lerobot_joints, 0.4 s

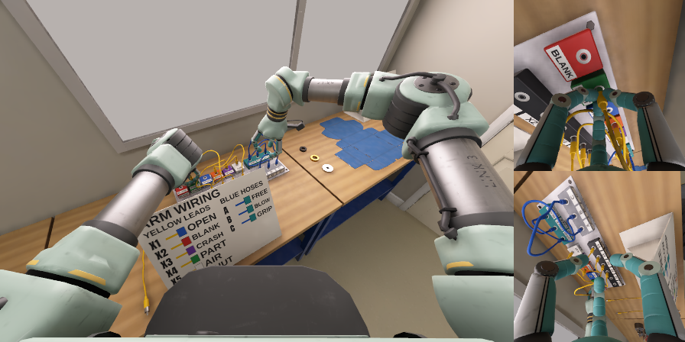R joints 103 16 -104 77 -105 85 61, 606 -38 283, 17 12 -98, -89 44 -10, 38, tips 0 -27 147, 24 13 147, -24 14 147. L joints 86 -9 125 56 67 65 -27, 647 312 60, 18 -8 -98, 74 66 8, 7, tips 0 14 144, 8 -5 143, -8 -6 143. Torso joints 497. Base. Head 0 46. Camera 108 0 683, 69 0 -72, 0 -100 0
{"right_j1.pos": 103.0, "right_j2.pos": 15.8, "right_j3.pos": -104.4, "right_j4.pos": 77.1, "right_j5.pos": -104.8, "right_j6.pos": 84.8, "right_j7.pos": 60.8, "right_grip.pos": 27, "right_thumb_x.pos": 0.0, "right_thumb_y.pos": -26.9, "right_thumb_z.pos": 146.7, "right_index_x.pos": 23.6, "right_index_y.pos": 13.4, "right_index_z.pos": 146.6, "right_middle_x.pos": -23.8, "right_middle_y.pos": 13.6, "right_middle_z.pos": 146.6, "left_j1.pos": 86.1, "left_j2.pos": -8.7, "left_j3.pos": 124.7, "left_j4.pos": 55.9, "left_j5.pos": 67.4, "left_j6.pos": 64.5, "left_j7.pos": -26.7, "left_grip.pos": 5, "left_thumb_x.pos": 0.0, "left_thumb_y.pos": 14.1, "left_thumb_z.pos": 143.9, "left_index_x.pos": 8.4, "left_index_y.pos": -5.0, "left_index_z.pos": 143.4, "left_middle_x.pos": -8.1, "left_middle_y.pos": -5.8, "left_middle_z.pos": 143.1, "t1.pos": 496.9, "forward.pos": 0.0, "left.pos": 0.0, "turn_left.pos": 0.0, "pan.pos": 0.1, "tilt.pos": 45.8}

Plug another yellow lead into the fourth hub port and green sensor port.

{"right_j1.pos": 103.2, "right_j2.pos": 16.0, "right_j3.pos": -104.3, "right_j4.pos": 77.7, "right_j5.pos": -104.9, "right_j6.pos": 84.8, "right_j7.pos": 61.3, "right_grip.pos": 27, "right_thumb_x.pos": 0.0, "right_thumb_y.pos": -27.7, "right_thumb_z.pos": 146.8, "right_index_x.pos": 24.3, "right_index_y.pos": 13.9, "right_index_z.pos": 147.2, "right_middle_x.pos": -23.6, "right_middle_y.pos": 13.6, "right_middle_z.pos": 146.5, "left_j1.pos": 86.5, "left_j2.pos": -9.1, "left_j3.pos": 124.6, "left_j4.pos": 57.0, "left_j5.pos": 67.9, "left_j6.pos": 64.7, "left_j7.pos": -27.6, "left_grip.pos": 9, "left_thumb_x.pos": 0.0, "left_thumb_y.pos": -2.4, "left_thumb_z.pos": 134.4, "left_index_x.pos": -11.1, "left_index_y.pos": 6.5, "left_index_z.pos": 127.5, "left_middle_x.pos": 10.9, "left_middle_y.pos": 6.2, "left_middle_z.pos": 127.2, "t1.pos": 496.3, "forward.pos": 0.0, "left.pos": 0.0, "turn_left.pos": 0.0, "pan.pos": 0.1, "tilt.pos": 45.9}
